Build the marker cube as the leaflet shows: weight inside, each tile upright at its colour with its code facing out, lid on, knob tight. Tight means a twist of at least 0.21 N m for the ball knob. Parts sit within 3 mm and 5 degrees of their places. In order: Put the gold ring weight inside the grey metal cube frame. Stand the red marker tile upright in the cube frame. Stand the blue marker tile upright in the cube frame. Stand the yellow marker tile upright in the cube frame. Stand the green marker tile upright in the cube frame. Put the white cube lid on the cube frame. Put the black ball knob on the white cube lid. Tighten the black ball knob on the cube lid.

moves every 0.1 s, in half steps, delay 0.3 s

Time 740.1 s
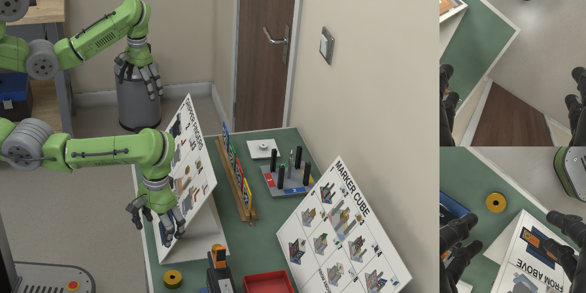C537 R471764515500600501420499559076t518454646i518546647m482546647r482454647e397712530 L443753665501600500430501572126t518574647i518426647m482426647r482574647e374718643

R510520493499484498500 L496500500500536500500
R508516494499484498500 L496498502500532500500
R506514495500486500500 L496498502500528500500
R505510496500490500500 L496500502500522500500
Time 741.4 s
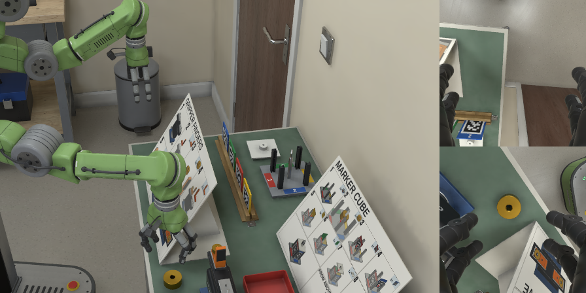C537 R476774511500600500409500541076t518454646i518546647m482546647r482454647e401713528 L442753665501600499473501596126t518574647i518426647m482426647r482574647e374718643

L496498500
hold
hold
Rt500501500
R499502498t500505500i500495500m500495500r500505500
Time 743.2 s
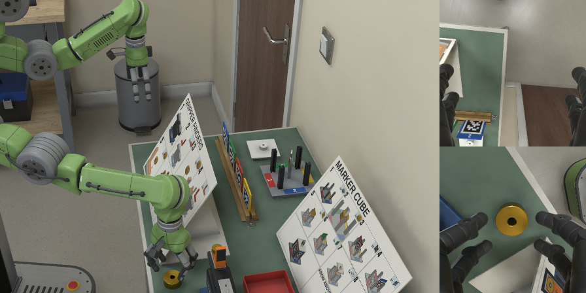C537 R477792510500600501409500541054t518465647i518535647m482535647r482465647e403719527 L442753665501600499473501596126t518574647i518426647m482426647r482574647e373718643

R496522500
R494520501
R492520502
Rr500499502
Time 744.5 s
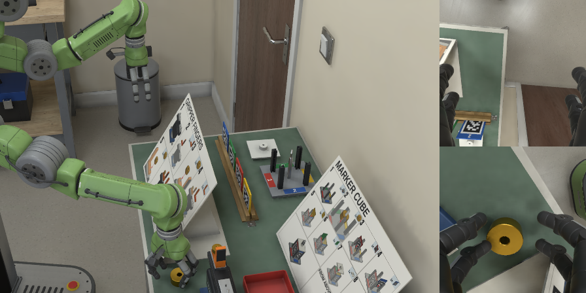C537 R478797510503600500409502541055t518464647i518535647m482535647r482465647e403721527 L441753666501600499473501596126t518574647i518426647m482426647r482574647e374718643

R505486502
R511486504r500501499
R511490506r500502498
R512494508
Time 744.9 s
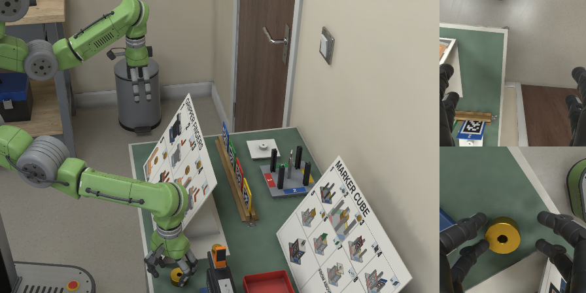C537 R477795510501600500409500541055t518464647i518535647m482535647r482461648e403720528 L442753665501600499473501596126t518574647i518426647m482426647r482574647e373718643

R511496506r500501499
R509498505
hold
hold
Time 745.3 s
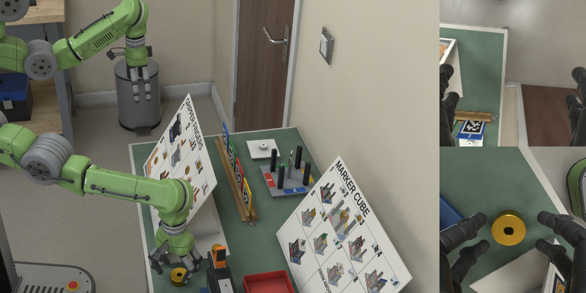C537 R480794511500600500409500541055t518464647i518535647m482535647r482463647e406718528 L442753665501600499473501596126t518574647i518426647m482426647r482574647e373718643

hold
R497504499
R497508499
R497512499
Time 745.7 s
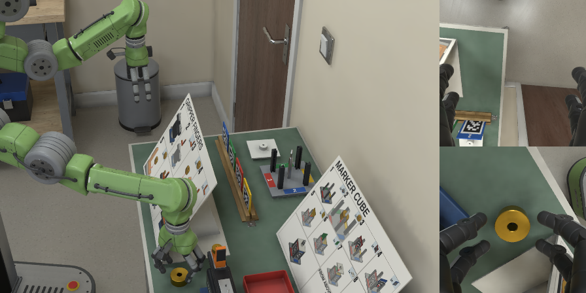C537 R481794512500600500409500541055t518464647i518535647m482535647r482464646e407718528 L442753665501600499473501596126t518574647i518426647m482426647r482574647e373718643

R500514500
R498518501
R498516501
R498514501
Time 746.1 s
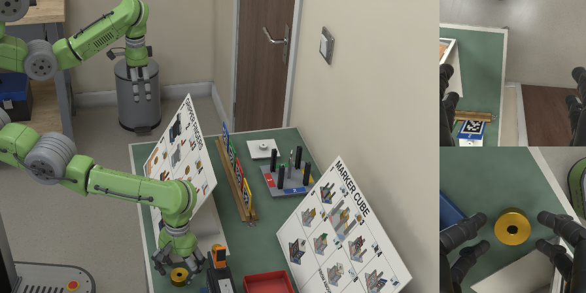C537 R481796511500600500409500541055t518464647i518535647m482535647r482464646e408719527 L442753665501600499473501596126t518574647i518426647m482426647r482574647e373718643

R498508501
R498504501
hold
hold
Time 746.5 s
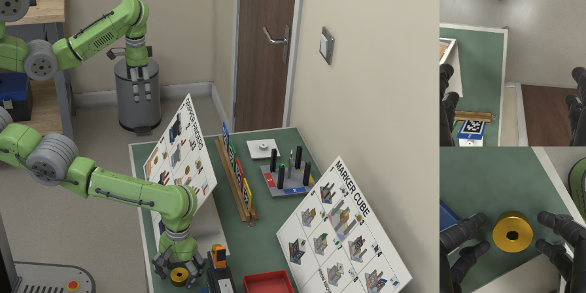C537 R482799512500600500409500541055t518464647i518535647m482535647r482464646e408719527 L442753665501600499473501596126t518574647i518426647m482426647r482574647e373718643

hold
Rt500505500i500495500m500495500r500505500
hold
Rt500505500i500495500m500495500r500505500
Rt500505500i500495500m500495500r500505500
Rt500505500i500495500m500495500r500505500
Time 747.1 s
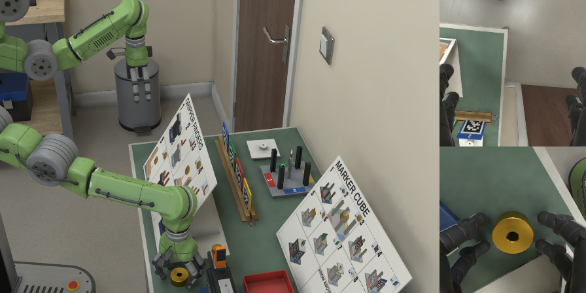C537 R482800512500600500409500541051t518467647i518533647m482533647r482466646e408720527 L442753665501600499473501596126t518574647i518426647m482426647r482574647e373718643

Rt500505500i500495500m500495500r500505500
Rt500505500i500495500m500495500r500505500
Rt500505500i500495500m500495500r500505500
Rt500505500i500495500m500499500r500505500
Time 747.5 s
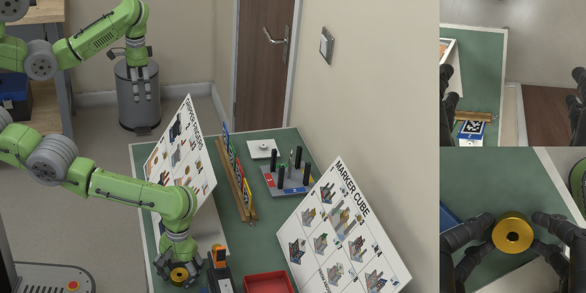C537 R482800512500600500409500541038t518473647i518527647m482527647r482472647e408720527 L442753665501600499473501596126t518574647i518426647m482426647r482574647e373718643

Rt500500499i500495500r500499500
Rt500505498i500494498m500493498r500506498
Rt500514495i500481493m500478493r500520493
Rt500519493i500475489m500472489r500527489
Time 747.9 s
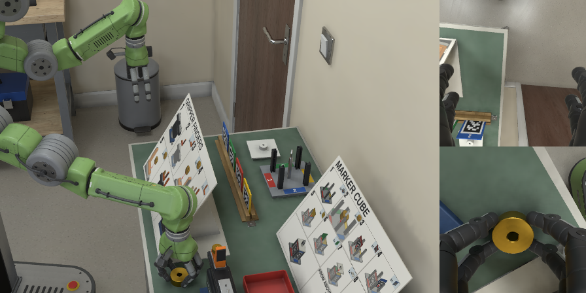C537 R482800512500600500409500541030t518477647i518522647m482526647r482475647e408719527 L442753665501600499473501596126t518574647i518426647m482426647r482574647e373718643

Rr500527490
hold
Ri500476490m500473489r500528489
Rm500472489
R498496501t499516494i500475489m500472488r500529488
Rm500471488
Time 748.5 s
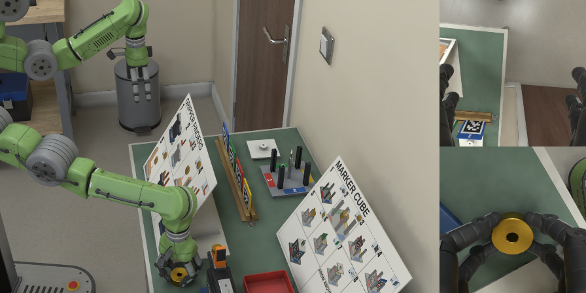C537 R482800512500600500409500541022t520482645i518519646m482523646r482477646e408720527 L442753665501600499473501596126t518574647i518426647m482426647r482574647e373718643

Rt499517493i500474488m500470487r500530487
Ri500473488r500531487
Ri500473487m500469486
R498494501t498518493i500472487m500468486r500533486e504498498 L498498501e503496501
R498486501t498518492i501471486m501468485r501533485e504490498 L498488501e503488501
R500470500t498519492m501467485r501534485e504476498 L498472501e503474501
R497454499i501470485m501466484r501534484e502466499 L497456499e503460501
R497446499t499520491i501468484m501464482r501535483e502460499 L496452500e503454501
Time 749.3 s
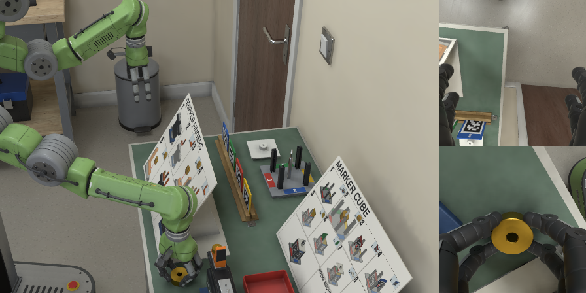C537 R482799512500600501409500541022t519482645i518519646m482523646r482477646e408719527 L442752665501600499473501596126t518574647i518426647m482426647r482574647e373717643

R496450500i501468484r501535484e504456498 L496456500e503458501
R498454501i501469484m501465483r501535484e504454498 L496458502e503458501
R498458501e504456498 L498460501e503460501
R498464501e506458499 L498468501e503468501
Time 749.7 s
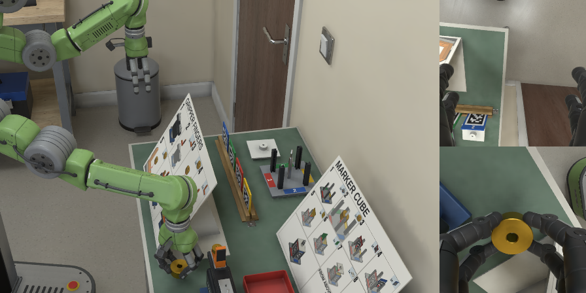C537 R482789512500600500409500541021t520482645i518519646m482522646r482476646e408711528 L442743665501600499473501596126t518574647i518426647m482426647r482574647e373708643

Re505472497 Le503484501
hold
hold
hold
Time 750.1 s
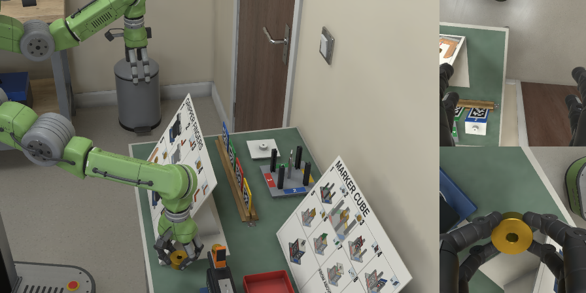C537 R482783512500600500409500541021t520482645i518519645m482522646r482476646e408703527 L442736665501600499473501596126t518574647i518426647m482426647r482574647e373701643

Rt498520491i501469484m501465483r501535483
L497498499t500497500i500503500m500503500r500497500
R498494501i501469484m501465482r501535483 L498498496500502500500t500492500i500509500m500509500r500491500
R498490501i501469484m501465482r501535483 L498500492500504500500t500488500i500512500m500512500r500488500
R497488499i501469484m501465482r501535483 L500500487500508500500t500490500i500511500m500511500r500489500
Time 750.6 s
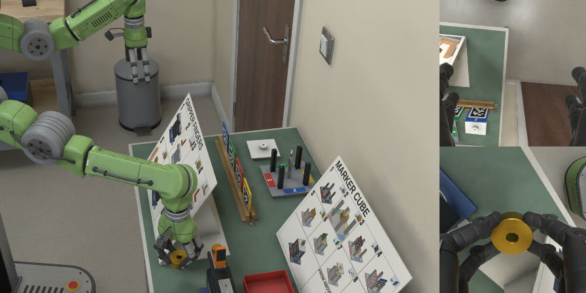C537 R482783512500600500409500541021t520482645i518519645m482523646r482476646e408703527 L442737665501600499473501596126t518573647i518427647m482427647r482573647e373701642

R496486500i501469484m501465483r501535483 L502500481500512500500t500492500i500511500m500511500r500489500
R496480500500506500500i501469484m501465483r501535483 L504502476500516500500t500494500i500511500m500511500r500489500
R496474500500512500500i502469484m502465483r502535483 L504504471500518500500t500495500i500511500m500511500r500489500
R491472500500518500500i502469484m502465483r502535483 L504504465499520498500t500494500i500511500m500511500r500489500
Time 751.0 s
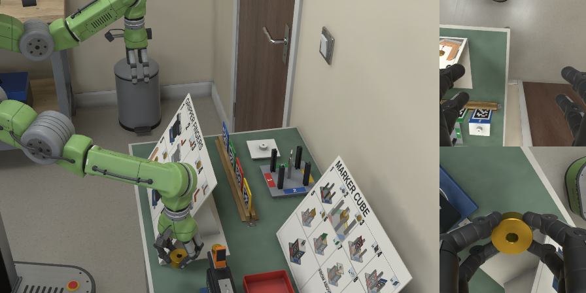C537 R482782512500600500409500541021t520482645i518519645m482522646r482476646e408703528 L442737663501600500478501598102t518560647i518441647m482441647r482559647e373702642

R488470499500524500500i502469484m502465483r502535483 L503506459499520498500t500493500i500511500m500511500r500489500
R486466498500530500500i502469484m502465483r502535483 L502508453500518500500t500492500i500511500m500511500r500489500
R484464499502534499500i502469484m502465483r502535483 L503508446500520500500t500491500i500512500m500512500r500488500
R480464500500534500500i502469484m502465483r502535483 L502508442500520500500t500491500i500505500m500505500r500495500
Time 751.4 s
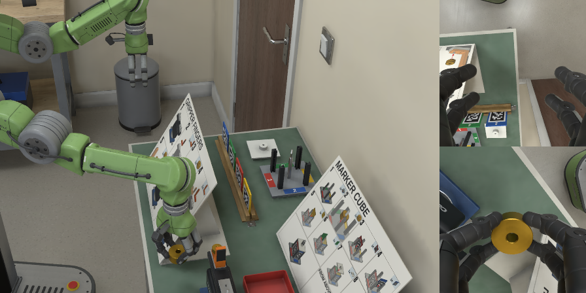C537 R480777511500600500414500552021t520482645i518519645m482522646r482476646e405703528 L444738655501600500492500600081t518552647i518455647m482455647r482545647e373703641

R478466504501534502500i502469484m502465483r502535483 L500506438498520501500t500491500i500505500m500505500r500495500
R475466503501534502500i502469484m502465483r502535483 L497506437497520499500t500491500
R473468504501534502500i502469484m502465483r502535483 L496506440497518499500t500497500i500508499m500508499r500492499
R469470504500534500500i502469484m502465483r502535483 L495506441500518500500t500486497i500523494m500523494r500477494
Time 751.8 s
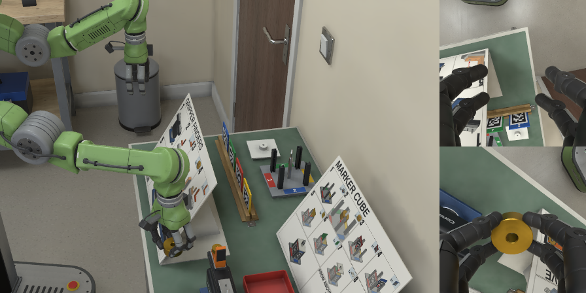C537 R477770511501600501430500571021t520482645i518519645m482522646r482476646e401704528 L445740643500600500507500600060t518541647i518464647m482464647r482536647e372704639

R467472504500534500500i502469484m502465483r502536483 L495506441500520500500t500498500i500501500m500501500r500499500
R465476505500534500500i502469484m502465483r502536483 L490506441497520499500t500499500i500493501m500493501r500507501
R465480505501534502500i502469484m502465483r502536483 L486506441497520499500
R460484505501534502500i502469485m502465483r502536483 L479506441500520500500e490496493
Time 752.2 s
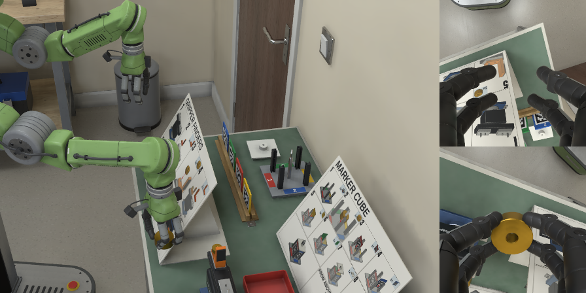C537 R471764512501600501450500587021t520482645i518519645m482522646r482476646e395705529 L444742630500600500521500598034t518529646i518479644m482479644r482521644e372705637

R460486505501534502500i502469485m502465483r502536483 L476506443500520500500
R459490506500534500500i502469485m502465483r502536483 L473506446498518501500
R459494506500534500500i502469485m502465483r502536483 L469506448498520501500
R460492505501534502500i502469485m502465483r502536483 L468502449497520499500
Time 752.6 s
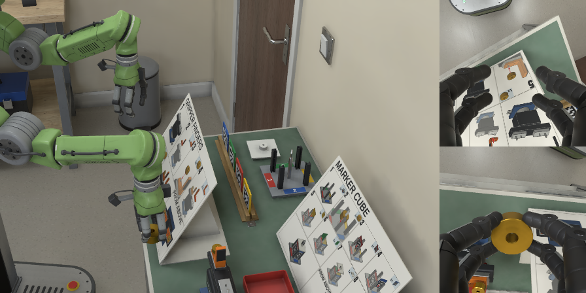C537 R464761513501600501474500596021t520482645i518519645m482522646r482476646e388706531 L441743617501600500535500594049t518533646i518467646m482467646r482533646e370705635

R460494505501534502500i503469485m502465483r502536483 L464504451498520501500
R458494504498534501500i503469485m503465483r503536483 L460504452500518500500
R458494504498534501500i503469485m503465483r503536483 L458504453500518500500
R458494504501536502500i503469485m503465483r503536483 L457504456498520501500
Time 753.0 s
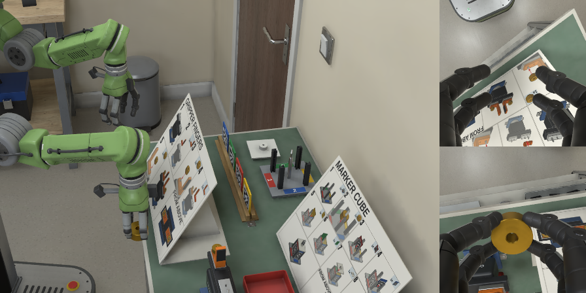C537 R455760514501600501499499600021t520482645i518519645m482522646r482476646e381709532 L434744606500600499548500588049t518533646i518467646m482467646r482533646e367706635

R460494505501534502500i503469485m503465483r503536483 L456504458498520501500
R460496505500534500500i503469485m503465483r503536483 L455502459498520501500
R459496506500534500500i503469485m503465483r503536483 L455502459498520501500
R459496506501534502500i503469485m503465483r503536483 L453500460498520501500
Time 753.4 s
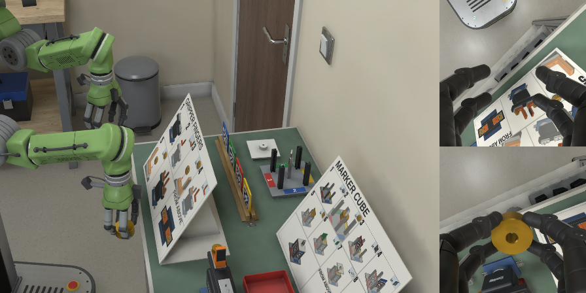C537 R447759515501600500524500597021t520482645i518519645m482522646r482476646e373711534 L426745596500600500560500580049t518533646i518467646m482467646r482533646e364706636

R459494506501534502500i503469485m503465483r503536483 L449500462500520500500
R459494506500534500500i503469485m503465483r503536483 L445498466500520500500
R459496506500534500500i503469485m503465483r503536483 L442498470498518501500
R460496505500534500500i503469485m503465483r503536483 L444498473498518501500
